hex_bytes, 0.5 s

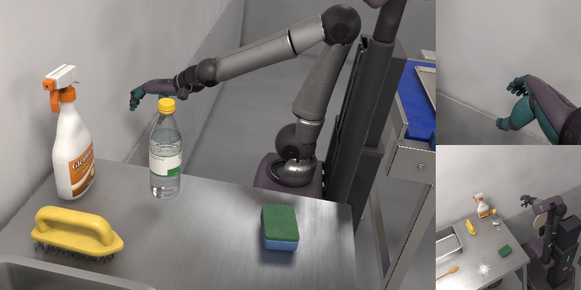R -157 639 1122, -32 94 9, -91 -34 25, 70, tips 15 4 124, 21 89 126, 4 89 125, -12 90 122, -27 89 109. Camera 1503, 4 55 84, 100 -8 0

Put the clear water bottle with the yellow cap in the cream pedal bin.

B988B748D98282D753445800800800800800800800800800800800800800800800
